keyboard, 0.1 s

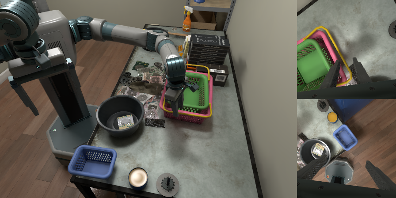R -291 426 406, 0 100 0, -83 0 -56, 128. L 141 655 568, 17 99 4, -52 12 -84, 42. Camera 834, 0 71 70, 100 0 0

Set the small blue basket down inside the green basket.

L> a17 f1 s14 e4 j1
